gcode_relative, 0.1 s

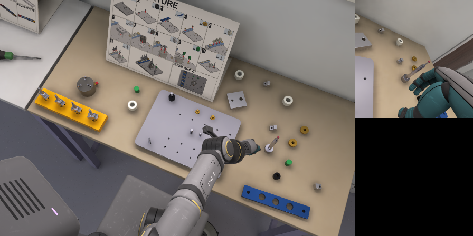R 365 -107 109, 1 1 -100, 71 -70 0, 36, tips 13 15 104, 17 63 105, 4 64 105. Base. Camera 9 -63 1126, 34 16 -93, 44 -90 1

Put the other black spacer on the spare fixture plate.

G91 G1 X2.7 Y-18.1 Z-1.9 A0.1 B0.0 C-0.6 S35.9
